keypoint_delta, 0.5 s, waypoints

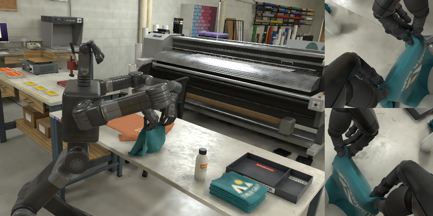R -46 595 1478, -29 89 35, 92 37 -17, 0, tips 7 37 124, 21 48 125, 5 55 127, -13 47 122, -27 49 110. L 31 606 1567, -37 89 26, -24 -36 90, 0, tips 20 -39 124, 21 -55 127, 3 -51 125, -13 -47 121, -28 -49 109. Base. Camera 778, 2 31 95, 100 -6 0

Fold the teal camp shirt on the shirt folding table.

R539539464495494505495496505t512531487i498485493m500487494r500501500l500500500 L537536467495495505495496506t499472486i499522490m501506497r500500500l500500500 B500500500
